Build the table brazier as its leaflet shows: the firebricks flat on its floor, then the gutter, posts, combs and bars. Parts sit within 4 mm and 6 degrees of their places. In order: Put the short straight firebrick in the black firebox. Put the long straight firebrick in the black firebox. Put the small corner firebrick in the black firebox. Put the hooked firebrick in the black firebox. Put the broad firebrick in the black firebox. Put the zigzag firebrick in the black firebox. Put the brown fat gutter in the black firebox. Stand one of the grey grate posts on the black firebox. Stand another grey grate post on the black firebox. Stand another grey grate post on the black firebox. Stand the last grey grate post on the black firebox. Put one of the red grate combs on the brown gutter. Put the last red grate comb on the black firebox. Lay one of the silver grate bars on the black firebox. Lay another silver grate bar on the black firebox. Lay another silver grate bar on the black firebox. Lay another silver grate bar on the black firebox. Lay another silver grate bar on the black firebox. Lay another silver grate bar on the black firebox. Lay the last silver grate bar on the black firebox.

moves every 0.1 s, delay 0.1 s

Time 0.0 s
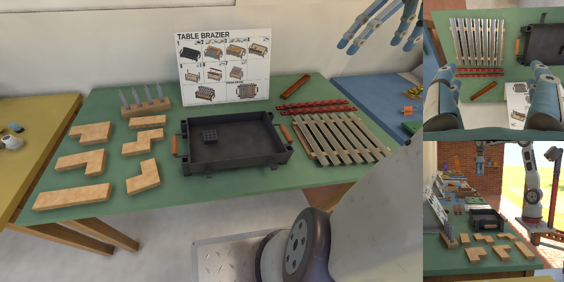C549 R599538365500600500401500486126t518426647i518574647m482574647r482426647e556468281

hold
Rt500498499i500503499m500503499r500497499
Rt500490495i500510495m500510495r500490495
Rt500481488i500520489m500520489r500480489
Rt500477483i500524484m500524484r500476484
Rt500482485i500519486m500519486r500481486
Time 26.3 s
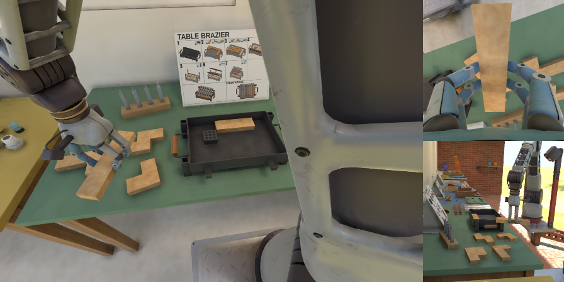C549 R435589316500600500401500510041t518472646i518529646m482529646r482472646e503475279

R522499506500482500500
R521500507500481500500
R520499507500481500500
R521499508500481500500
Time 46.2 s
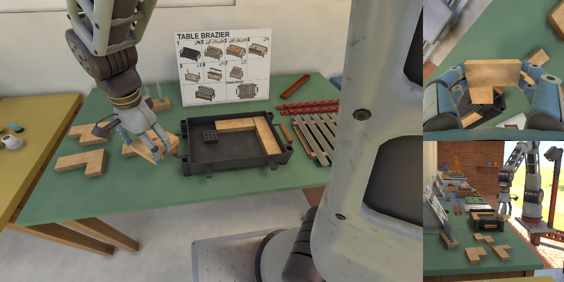C549 R456590327500600499418501557091t518445647i518552647m482552647r482445646e515471280

R509499510501518500500
R509500510500518500500
R509500511500519500500
R509499511500519500500
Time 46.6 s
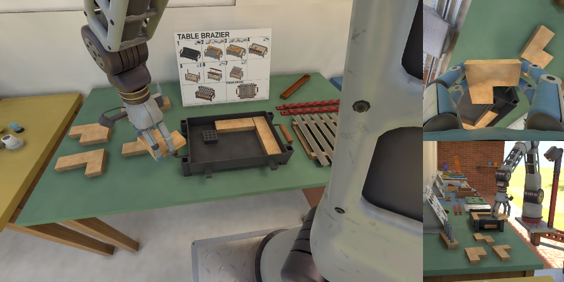C549 R460590332500600500437500577091t518445647i518552647m482552647r482445646e516471281

R509499510500518500500
R509499510500518500500
R509499510500519500500
R510499510500519500500
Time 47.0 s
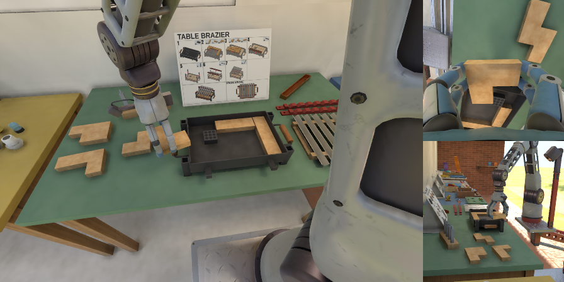C549 R463590336500600500460500592091t518445647i518552647m482552647r482445646e518471283

R509500510500518499500
R509500510501518499500
R508499510501519500500
R509498510500519500500
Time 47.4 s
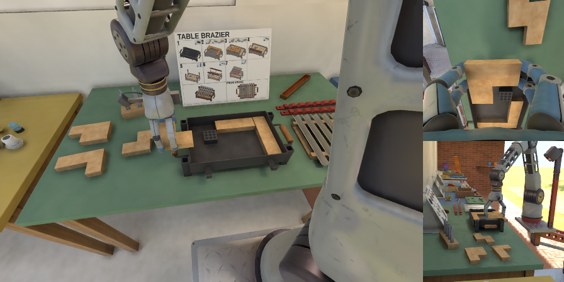C549 R467590340500600500486500599091t518445647i518552647m482552647r482445646e519471285

R509499511500518500500
R509499511500518500500
R509499511500519500500
R509500511500519500500
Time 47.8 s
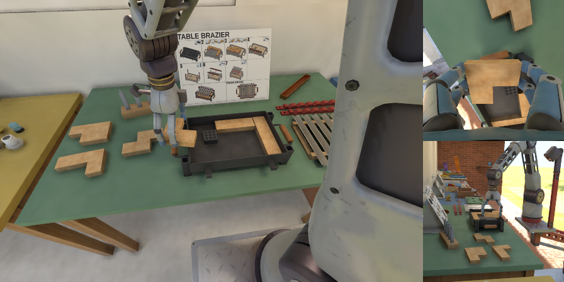C549 R471590345500600500514500599091t518445647i518552647m482552647r482445646e520471286

R508500510500518500500
R508499511500518500500
R509499511500519500500
R510500512500519500500
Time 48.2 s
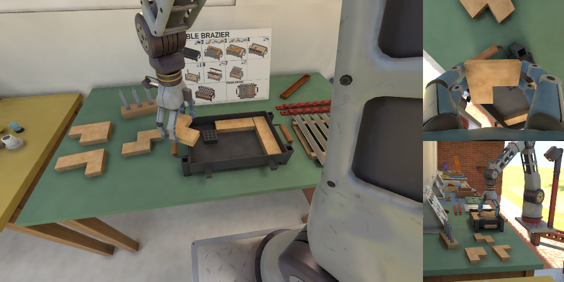C549 R475590349499600500540500591091t518445647i518552647m482552647r482445646e521471288

R509500511500518500500
R509500510500518500500
R510499509500519500500
R510499510500519500500
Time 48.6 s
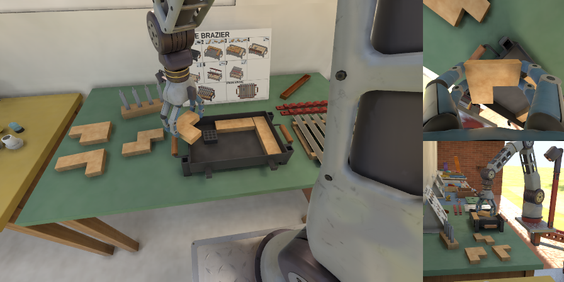C549 R479591354499600500564500577091t518445647i518552647m482552647r482445646e522472290

R510499510500518500500
R509499509500518500500
R509499509500519500500
R509499510500519500500
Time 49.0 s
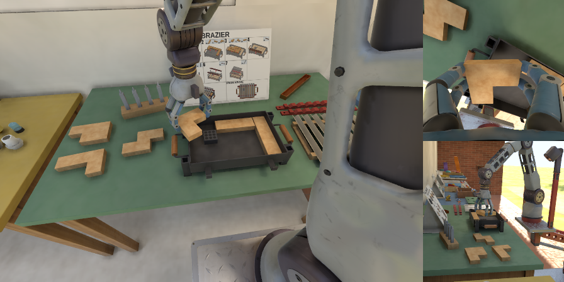C549 R483591358499600501582500557091t518445647i518552647m482552647r482445646e523472292

R509499511500518500500
R509499511500518500500
R509501510500518500500
R509503509500517500500
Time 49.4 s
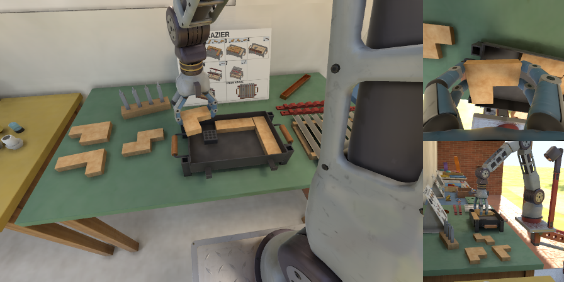C549 R487591363499600501595500532091t518445647i518552647m482552647r482445646e524473294

R508508508500514500500
R507513507499509500500
R504514505499504500500
R503510504500502500500
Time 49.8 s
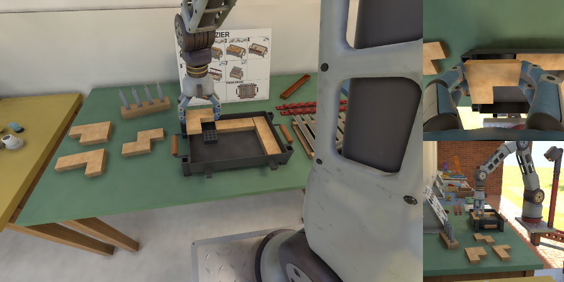C549 R490595366500600500599500515091t518445647i518552647m482552647r482445647e524474298

R502505502
hold
hold
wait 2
R500500500
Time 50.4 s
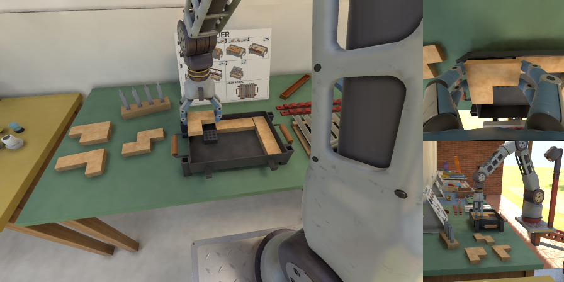C549 R490597367500600500599500514091t518445647i518552647m482552647r482445646e523475300

R500502500
R500504500
R500505500
R501506501
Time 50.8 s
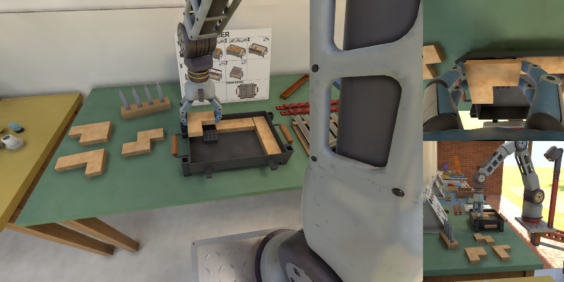C549 R490599367500600500599500514091t518445647i518552647m482552647r482445646e523476301

R501505501
R501504500
hold
hold
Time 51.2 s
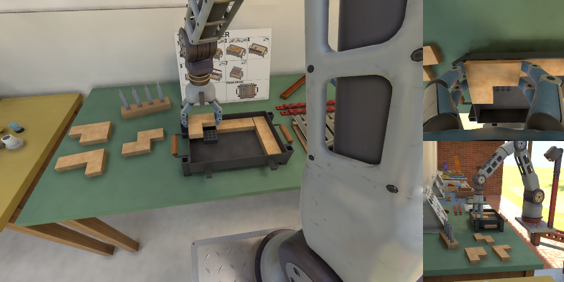C549 R491601367500600500599500514091t518445647i518552647m482552647r482445646e522477302

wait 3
R500501500t500519500i500468497m500468497r500534497
Rt500505501i500492501m500492501r500508501
R500500500t500499500i500501500m500501500r500499500
hold
Rt500499500
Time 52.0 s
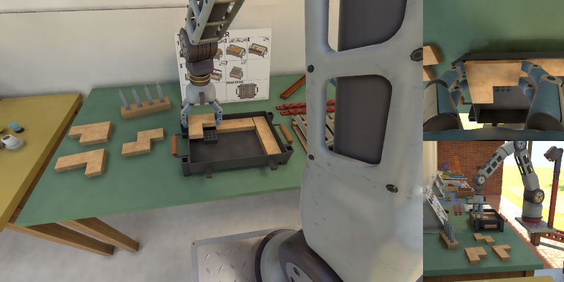C549 R491601367499600500599501514095t518444647i518555647m482555647r482443646e522477302

Ri500500501m500500501r500499500
Rt500496500i500503500m500503500r500496500
Rt500492499i500507500m500507500r500493500
Rt500492499i500507499m500507499
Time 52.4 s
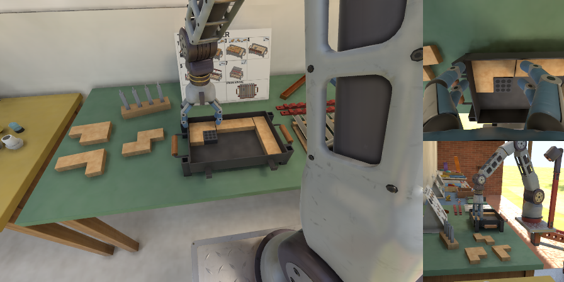C549 R491601367499600500599501514099t518441647i518556647m482556647r482441647e522477302

Rt500496499r500497500
Rt500501500
Rm500502500
Ri500501500m500501500
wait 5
R500495500
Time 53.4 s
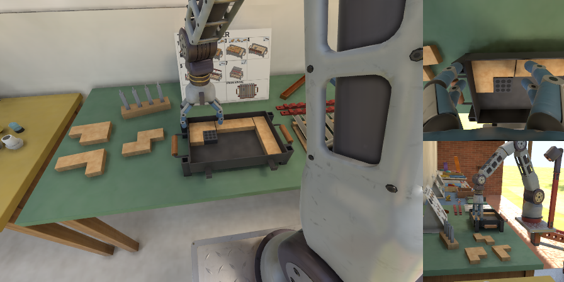C549 R491601367500600500599500514110t518437647i518563646m482563647r482437647e522477302

R498490500t500502500i500498500m500498500r500502500
R491483499500497500500t500503501i500495501m500496501r500504501
R483479497500494500500t500509501i500486502m500487502r500513502
R477478495500493500500t500502500i500498500m500498500r500502500
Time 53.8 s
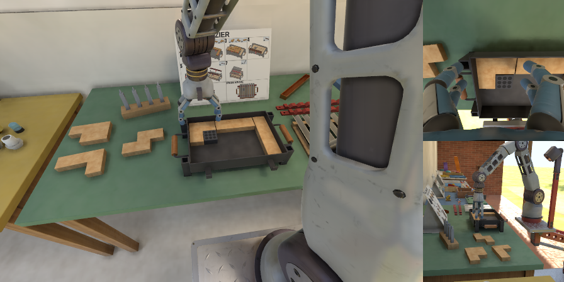C549 R488596367500600500599500517104t518440647i518560647m482560647r482440647e523476300

R475481494500492500500t500501499i500498499m500498499r500502499
R481487495499493500500t500500499
R489492496499496500500t500502499r500501499
R495497498500498500500t500505501i500491501m500491501r500509501
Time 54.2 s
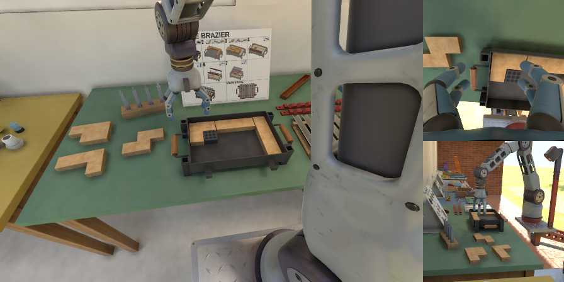C549 R480589364500600500596500527096t518443647i518555647m482556647r482444647e521475297

Rt500501500i500501500m500499500r500501500
R500500500500500500500i500502500m500502500r500498500
hold
hold
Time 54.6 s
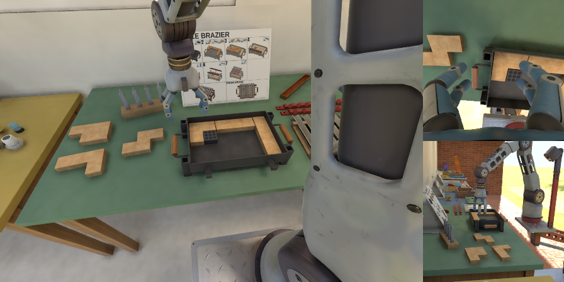C549 R479589364500600500596500528093t518445647i518554647m482554647r482446647e520474296

R497500499500499500500
R493500498500496500500t500501500i500499500m500499500r500501500
R487501497500493500500
R482501496500490500500t500502500
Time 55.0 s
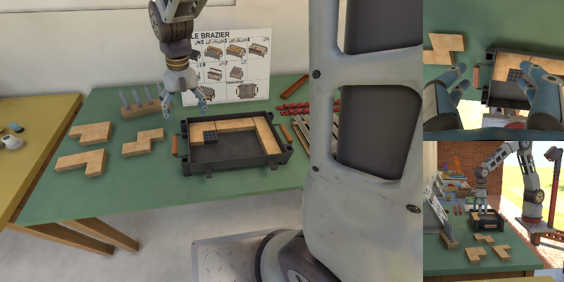C549 R477589363500600500595500531093t518445647i518555647m482555647r482445647e520475296

R475502493500487500500i500498500m500499500r500502500
R470502491500484500500t500506501i500491501m500492501r500509501
R467501490500482500500t500502500i500498500m500498500r500502500
R466500490500482500500t500503500i500495500m500495500r500505500
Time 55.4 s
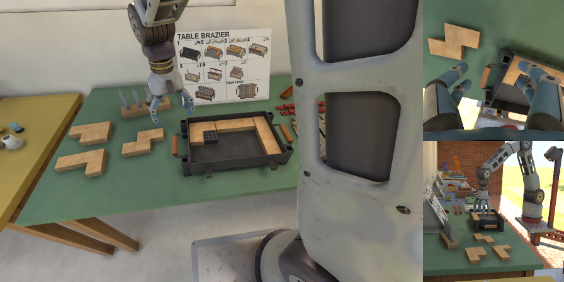C549 R466589360500600500587500550084t518449647i518550647m482551647r482450647e515476297

R464500491500482500500t500509499i500486499m500486499r500514499
R463501491500482500500t500499500i500500499m500499500r500501500
R464502490500482501500t500498500i500504500m500503500r500496500
R466503489499482501500t500498500i500506500m500505500r500494500
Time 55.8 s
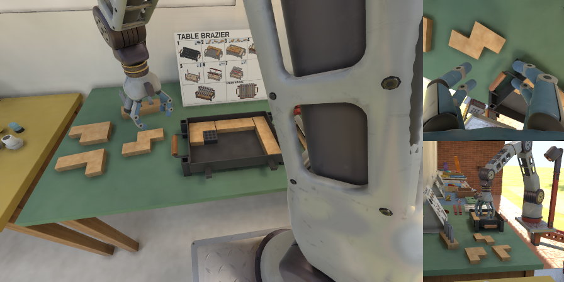C549 R450589356501600501570499571076t518452647i518544647m482545647r482456647e508479297

R467501489499482500500t500501500
R466501490500483500500t500502500i500499500r500501500
R466501490500483501500t500504500i500496500m500496500r500504500
R466502489500482501500t500507500i500490500m500490500r500510500
